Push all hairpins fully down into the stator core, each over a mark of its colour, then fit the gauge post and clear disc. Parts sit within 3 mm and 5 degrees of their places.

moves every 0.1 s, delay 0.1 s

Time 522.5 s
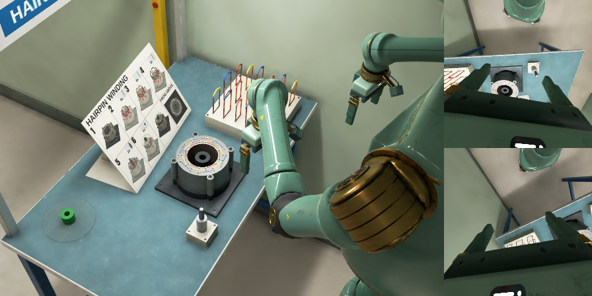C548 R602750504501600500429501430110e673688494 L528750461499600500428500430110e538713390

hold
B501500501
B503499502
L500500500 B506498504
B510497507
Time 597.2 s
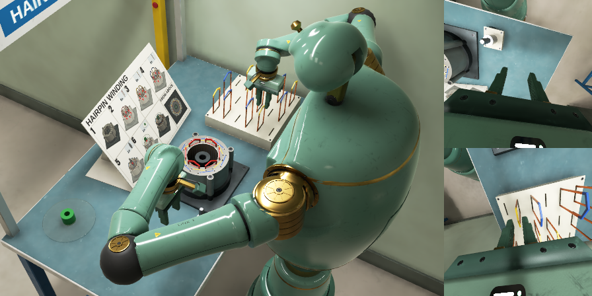C548 R538796557500600500412500548019e607724573 L469781437500600500451500413044e457715366

R500509500
R500504500
hold
hold
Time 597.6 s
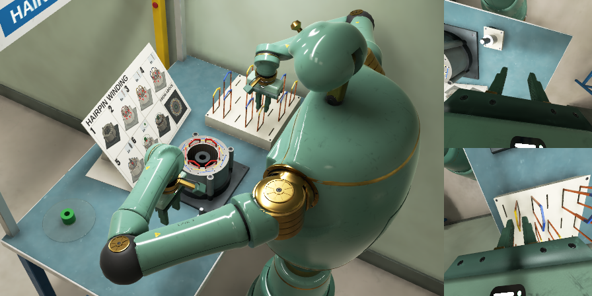C548 R538799557500600500412500548019e606726573 L469781437500600500451500413044e457715366

R501500500500500500482
hold
hold
hold
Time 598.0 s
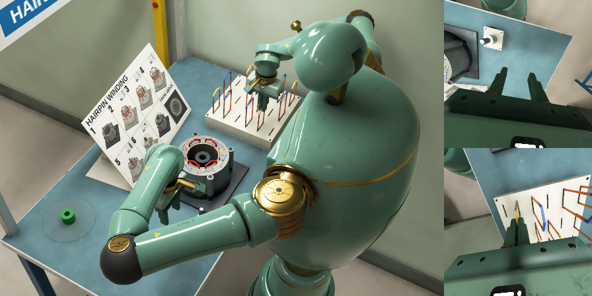C548 R538799557500600500412500548003e606726573 L469781437500600500451500413044e457715366

R500498499
R500488499
R500476500
R501462500
R501451500500501500500
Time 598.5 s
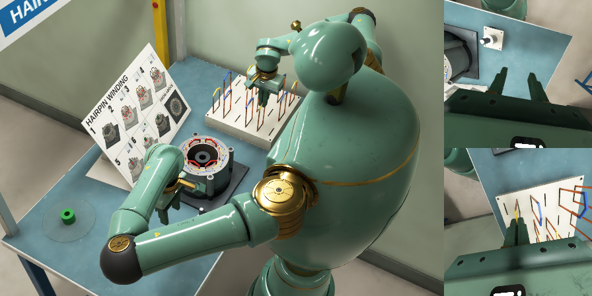C548 R538792557500600500413500548003e607724573 L469781437500600500451500413044e457715366

R500446500500504500500
R499446498500507499500
R497450495500512499500
R492454490500517500500
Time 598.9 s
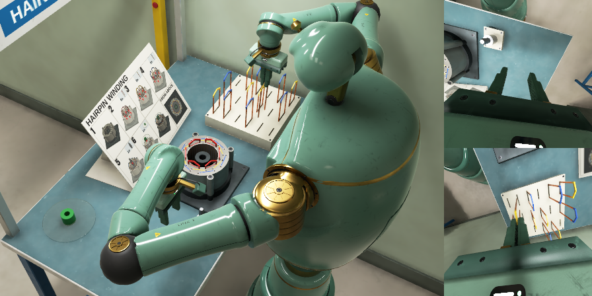C548 R538769557500600500417500555003e608717574 L469781437500600500451500413044e457715366

R483469480500519500500
R474483469500519500500
R469494463500519500500
R468499463500519500500
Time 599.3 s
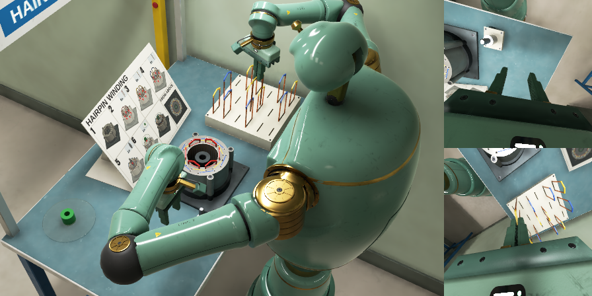C548 R530758547500600501435499576003e596718576 L470781437500600500451500413044e457715366

R468501462499519500500
R469501462499519501500e450505492
R470501462500519501500e452497490
R469500463500518501500e452496486
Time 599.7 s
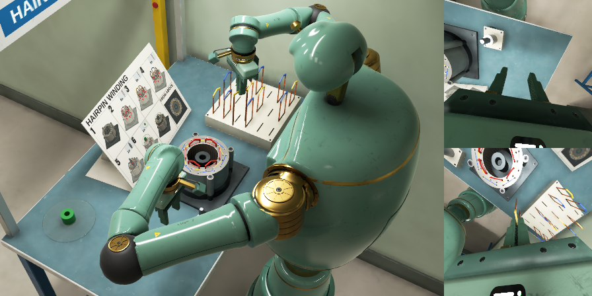C548 R516758530500600500461500592003e573722574 L469780437500600500451500413044e457715366

R469500463500518501500e453497483
R469501463500519500500e455497480
R469501463500519501500e456498476
R468501462500519501500e459498474
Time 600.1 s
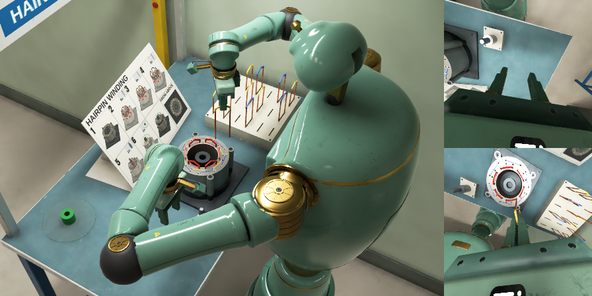C548 R502759514501600500489500599003e552720566 L469780437500600500451500413044e457715366

R469501462499517501500e462497472
R470502464499515501500e466496471
R475507471500510501500e474500475
R482513479500505501500e483506481
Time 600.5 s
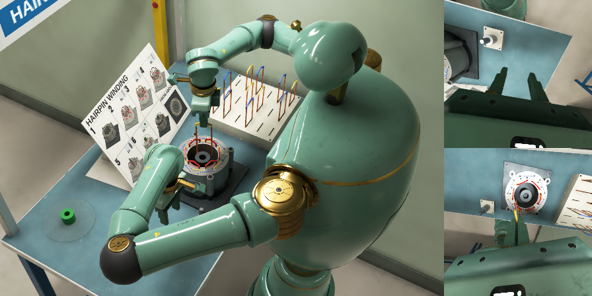C548 R489760498501600500513500599003e535719553 L469781437500600500451500413044e457715366

R491518490
R498520498
R500514500
hold
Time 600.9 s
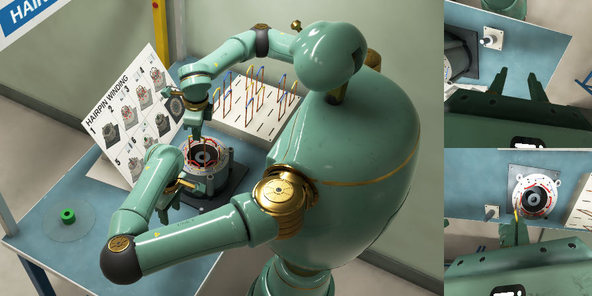C548 R486768493500600500516500599003e531722548 L469781437500600500451500413044e457715366

hold
R501499500
hold
R503500501500501500500
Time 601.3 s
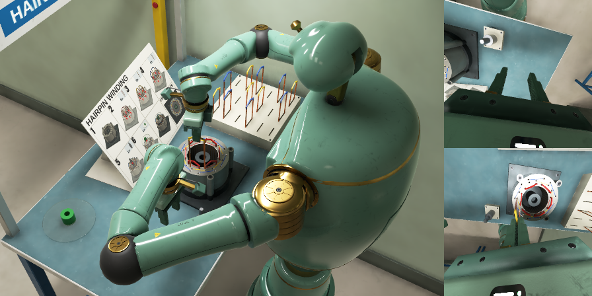C548 R486768493500600500515500599003e531723548 L469781437500600500451500413044e457715366

R504502500
R503502500
R502502500
R501503500
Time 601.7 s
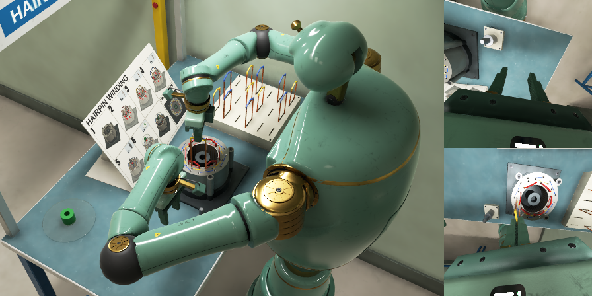C548 R487769494500600500516500599003e531724548 L469781437500600500451500413044e457715366

R500505500
R500509500
R500513499
R500519500e502507500
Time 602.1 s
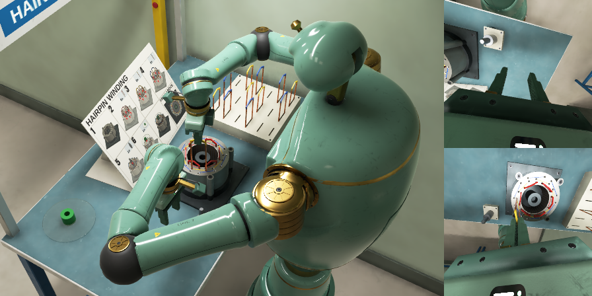C548 R487772494500600500516500599003e532725548 L469781437500600500451500413044e457715366

R501526500e504510501
R501533500e505516499
R500538500e505520497
R500535500e504514498
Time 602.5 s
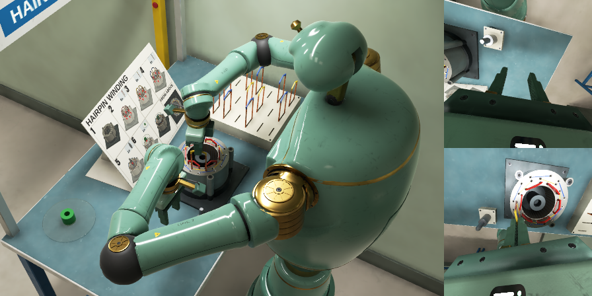C548 R487785494500600500516500599003e533730548 L469781437500600500451500413044e457715366

R500531499e503510498
R500523499
R500514499500500501516
R500506499
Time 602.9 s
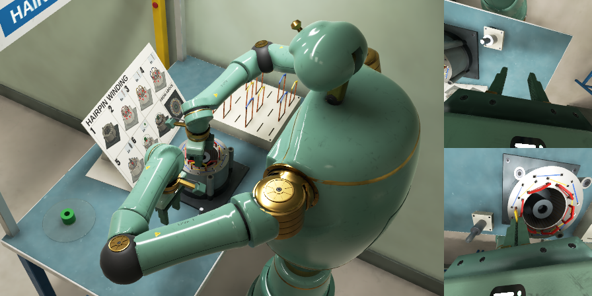C548 R487797494500600500516500599003e534736547 L469781437500600500451500413044e457715366

R501502499500500500500
R501500500
hold
hold
R500487501
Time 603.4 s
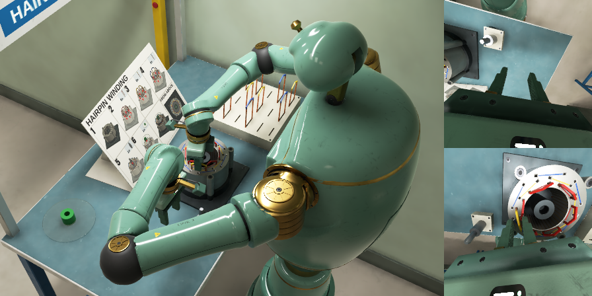C548 R487798493500600500516500599019e535737546 L469781437500600500451500413044e457715366

R501477504500498500500
R503479519500493500500
R506487534500488500500
R507494541500484500500
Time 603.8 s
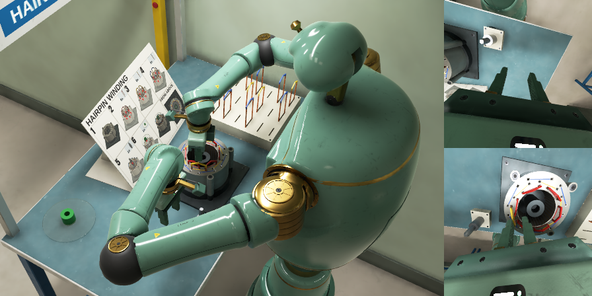C548 R487791499500600500509500600019e536732550 L469781437500600500451500413044e457715366

R507498541500482499500
R507499539500482499500
R507500540500482500500
R507500540500482500500
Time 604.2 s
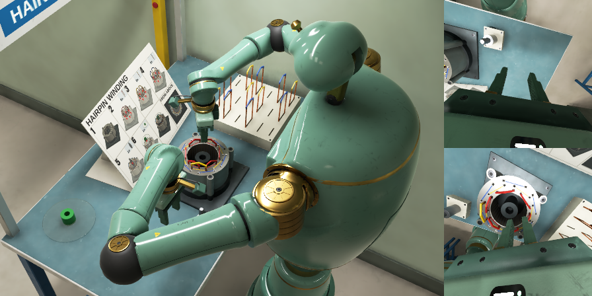C548 R490790517500600500482500598019e545727560 L469781437500600500451500413044e457715366

R507500540500482500500
R506499539500482500500
R506499539501482500500
R507500539501482500500
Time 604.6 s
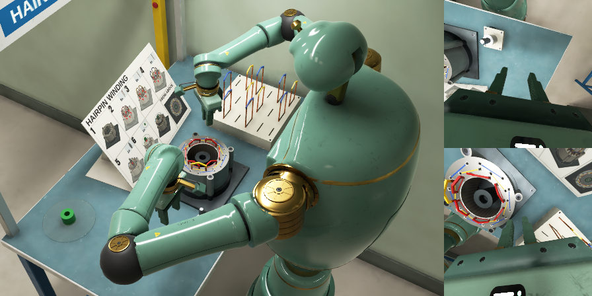C548 R493790534500600499456500590019e555722567 L469781437500600500451500413044e457715366

R507500540500482499500
R507500539500482499500
R507499539500482500500
R507499539500482500500
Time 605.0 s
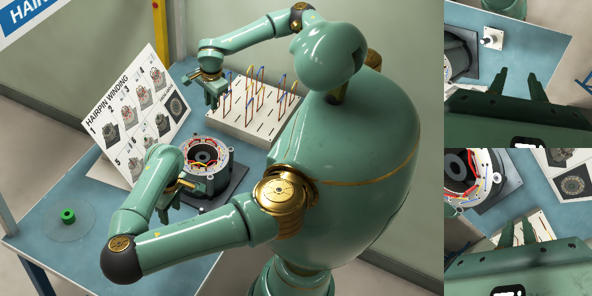C548 R496790552500600500433500574019e562719571 L469781437500600500451500413044e457715366

R507500540500482500500
R507500542500483500500
R507500542501485500500
R506503534501490500500
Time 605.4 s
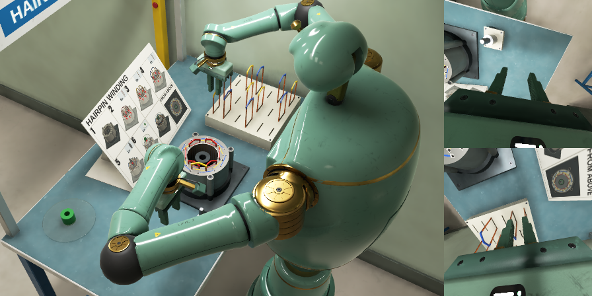C548 R498790570500600500416500554019e567716573 L469781437500600500451500413044e457715366

R504505522
R502504511500499500500
hold
hold
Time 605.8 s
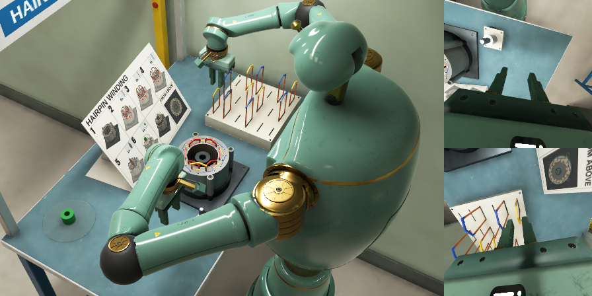C548 R500792579500600500413500549019e569717573 L469781437500600500451500413044e457715366

hold
R500506499
R500513499
R500516499
R500515499
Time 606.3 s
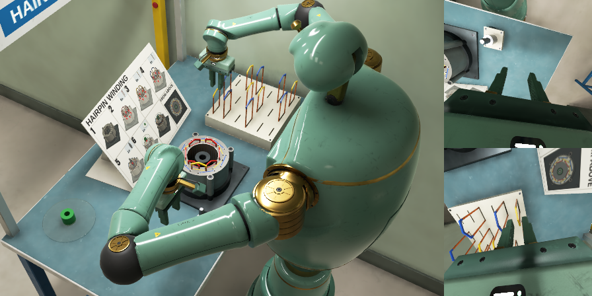C548 R500795579500600500413500549019e568718573 L469781437500600500451500413044e457715366

R501509500
R501504500
hold
hold
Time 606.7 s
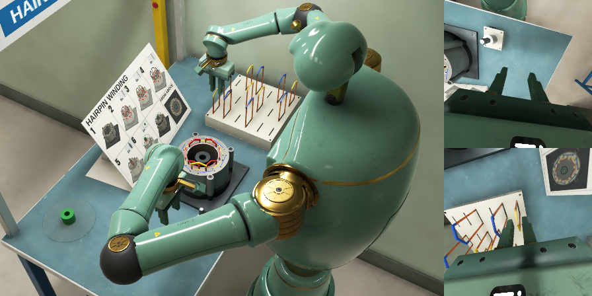C548 R500799579500600500413500549019e567720572 L469781437500600500451500413044e457715366

R500499500500500500482
hold
hold
hold
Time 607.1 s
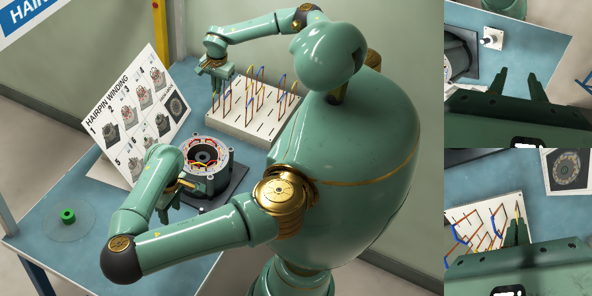C548 R500799579500600500413500549003e567720572 L469781437500600500451500413044e457715366

R500498499
R500489499
R501478500
R501464500
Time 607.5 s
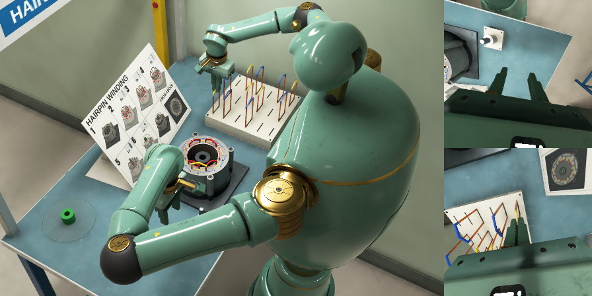C548 R500796578500600500413500549003e568719573 L469781437500600500451500413044e457715366

R501454500
R500449499
R500448499500501500500
R500448496500502500500
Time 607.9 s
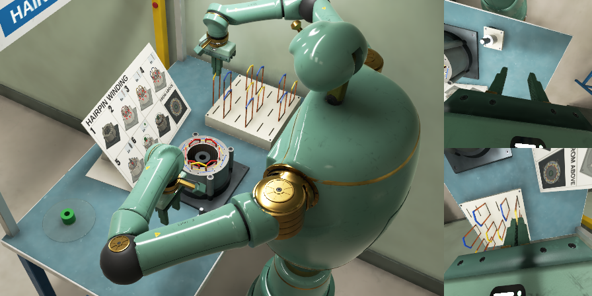C548 R500777578499600500413500549003e570711574 L469781437500600500451500413044e457715366

R501451490500503499500
R501464474500503499500
R500479458500503500500
R500491451500503500500
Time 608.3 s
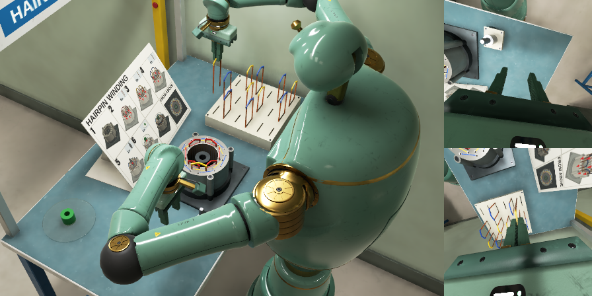C548 R500759571500600501415499552003e572702574 L469781437500600500451500413044e457715366

R499497448499503499500
R499499447499503499500
R500500446499503500500
R500500446500503500500
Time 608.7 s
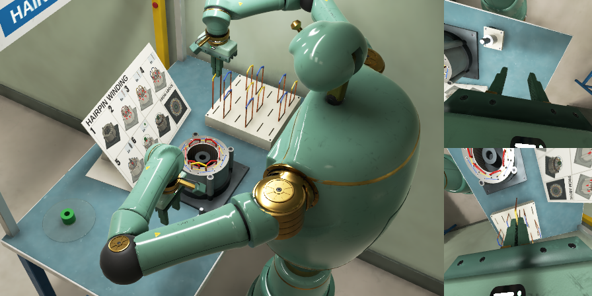C548 R500757548500600501417500556003e568701573 L469781437500600500451500413044e457715366

R500499446500503500500
R500499447499503500500
R500500447499503500500
R500500447e468509485
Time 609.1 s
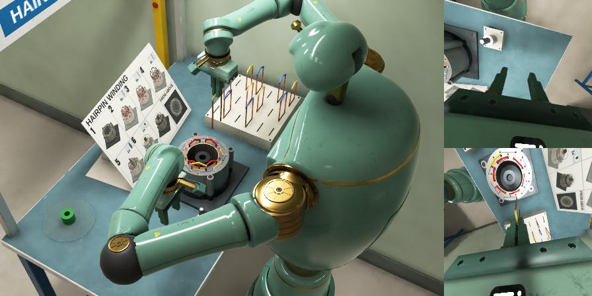C548 R500757525500600501420500560003e558702570 L469781437500600500451500413044e457715366

R500500448499502500500e468509483
R500501452499503500500
R499502459
R501513473
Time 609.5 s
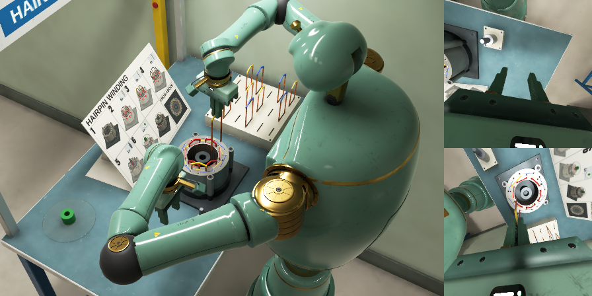C548 R500757504501600500422500563003e544704562 L469781437500600500451500413044e457715366

R500521486500500501500
R500523495
R500520499
R501512500
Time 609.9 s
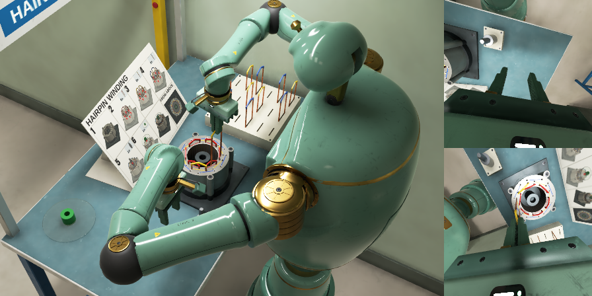C548 R500766498500600500422500563003e539709558 L469781437500600500451500413044e457715366

hold
hold
hold
R502501502
R504502503
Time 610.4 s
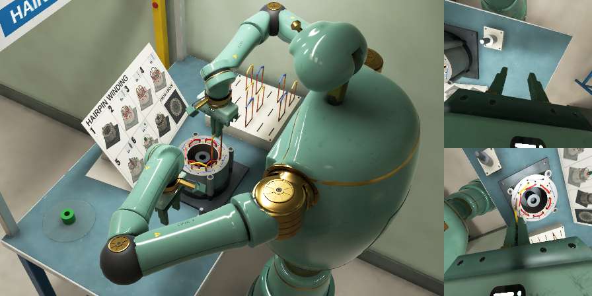C548 R500768498500600500422500563003e539711558 L469781437500600500451500413044e457715366

R504502501
R502502500
R501503500
R500505500
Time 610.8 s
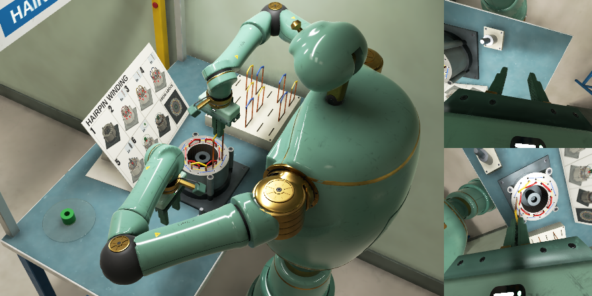C548 R501769499500600500422500563003e540712559 L469781437500600500451500413044e457715366

R500508500
R501512500
R501520500
R500527500
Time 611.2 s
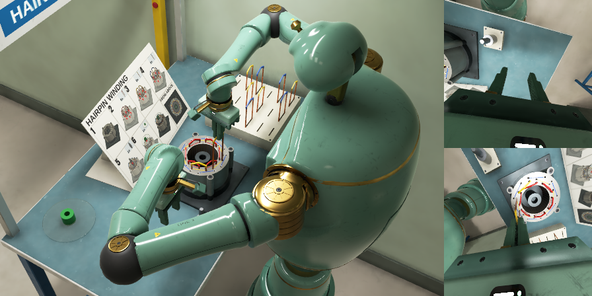C548 R501773499500600500422500563003e540714559 L469781437500600500451500413044e457715366

R500533500
R501537500
R501536499
R501530499
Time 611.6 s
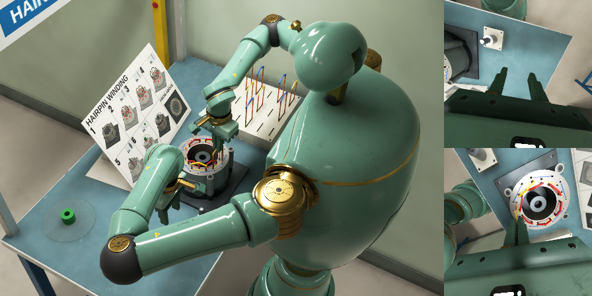C548 R501787499500600500422500563003e541722558 L469781437500600500451500413044e457715366

R501522500
R501515500500500500516
R501506499
hold
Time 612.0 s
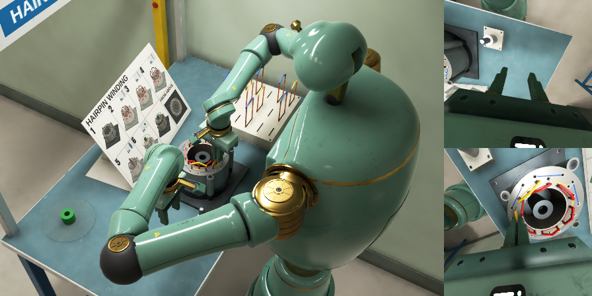C548 R501797499500600501422499563014e541728557 L469781437500600500451500413044e457715366

hold
hold
hold
R501488501
R503476505
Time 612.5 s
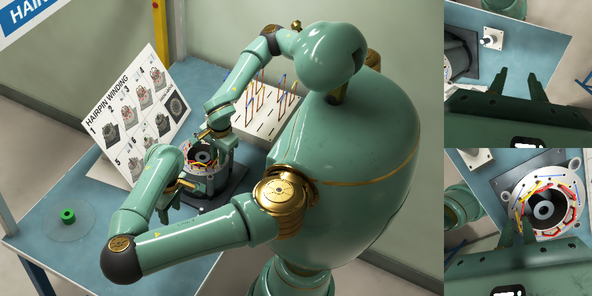C548 R501798499500600501422499563019e541728556 L469781437500600500451500413044e457715366

R510479522499499499500
R519488540499498499500e536491526
R524495549500497500500
R525499550500497500500
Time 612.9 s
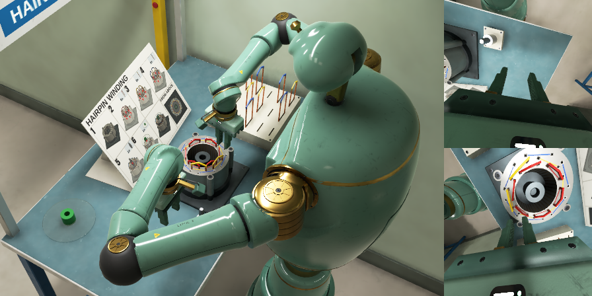C548 R507790511500600500421500561019e549723564 L469781437500600500451500413044e457715366

R524500550500497500500
R524500550501496499500
R524500550501496499500
R524500550500497499500
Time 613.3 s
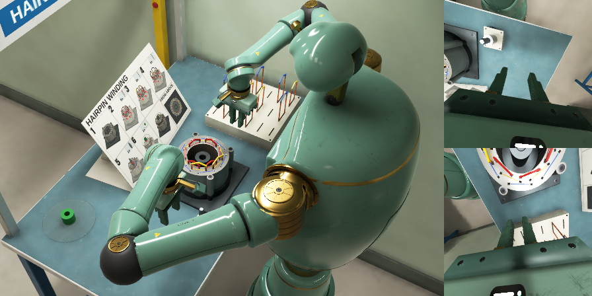C548 R517790533500600500418500557019e571719574 L469781437500600500451500413044e457715366

R524500551500497500500
R524500550500497500500
R524500550500497499500
R523500549501497499500
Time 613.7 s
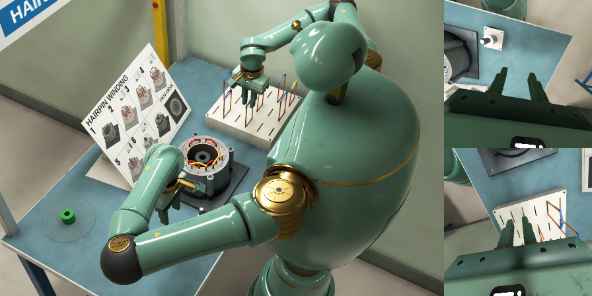C548 R527790555500600499415500553019e591715576 L469781437500600500451500413044e457715366

R523500549501497500500
R523500547500497500500
R518503537
R512506525
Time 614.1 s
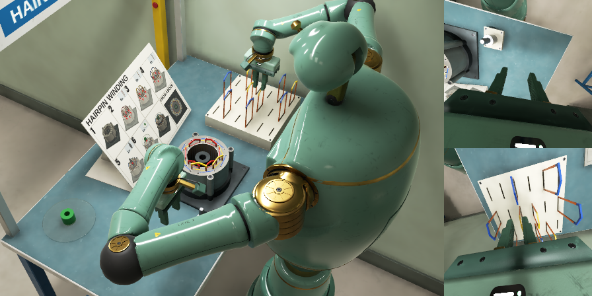C548 R537790576500600499413500549019e604713575 L469781437500600500451500413044e457715366

R506504512
R501501503501500500500
hold
hold
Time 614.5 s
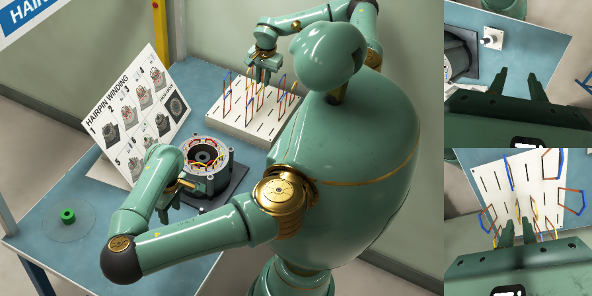C548 R539792581500600500413500549019e607713574 L469781437500600500451500413044e457715366

R500506500
R500513500
R500515499
R500514499
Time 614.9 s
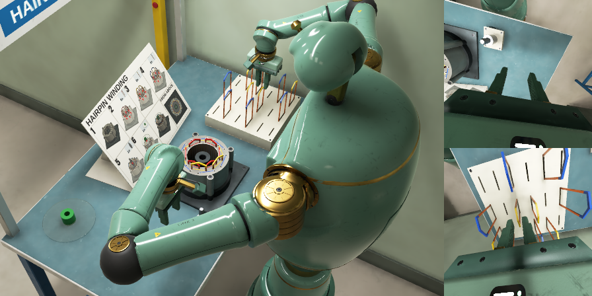C548 R539796581500600500413500549019e606714575 L469781437500600500451500413044e457715366

R501510500
R501505500
hold
hold
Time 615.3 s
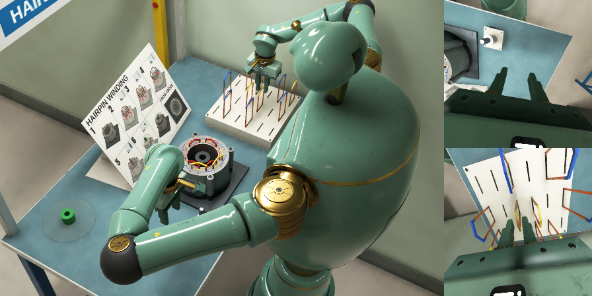C548 R539800581500600500413500549019e605715575 L469781437500600500451500413044e457715366

R500499500500500500482
hold
hold
hold
R500498499
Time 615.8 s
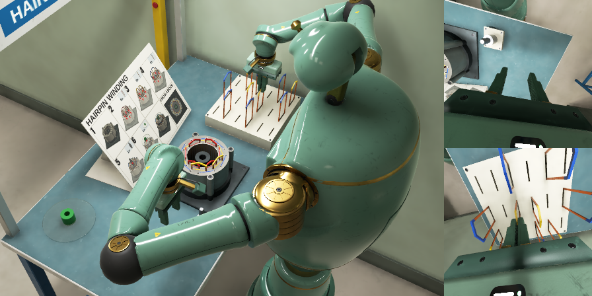C548 R539799581500600500413500549003e604715575 L469781437500600500451500413044e457715366

R500488499
R501476500
R501462500
R500452499500499500500
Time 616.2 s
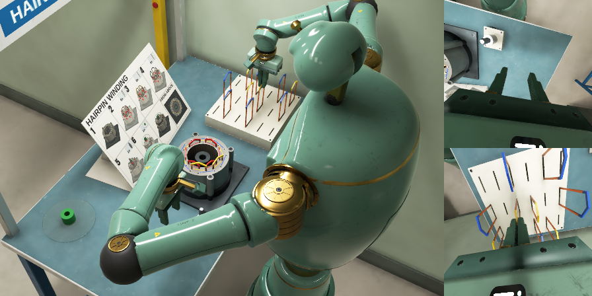C548 R539792581500600500413500549003e606714574 L469781437500600500451500413044e457715366

R500447499500497499500
R500445499500494499500
R497446494499490499500
R492451486499486499500
